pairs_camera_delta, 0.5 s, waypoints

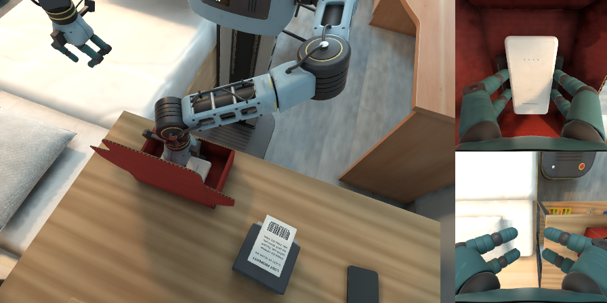R -371 -243 709, -4 45 89, 93 34 -13, 32, tips 19 -25 109, 19 24 109, -19 24 109, -19 -24 109. L -119 36 718, -4 45 89, 34 -83 44, 63, tips 19 39 131, 19 -40 131, -19 -39 131, -19 40 131. Base. Camera 699, 4 -46 -89

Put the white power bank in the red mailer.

R: position x=+0 y=+0 z=+0 rotation rx=+0.0 ry=-0.1 rz=+0.0 grip=+1 thumb thumb_x=+0 thumb_y=+0 thumb_z=+0 index index_x=+0 index_y=+0 index_z=-1 middle middle_x=+0 middle_y=+0 middle_z=-1 ring ring_x=+0 ring_y=+0 ring_z=+0 | L: position x=+0 y=+2 z=+3 rotation rx=-0.1 ry=-0.1 rz=+0.1 grip=+7 thumb thumb_x=+0 thumb_y=+5 thumb_z=+0 index index_x=+0 index_y=-5 index_z=+0 middle middle_x=+0 middle_y=-5 middle_z=+0 ring ring_x=+0 ring_y=+5 ring_z=+0 | base forward=+0 left=+0 turn_left=+0.0
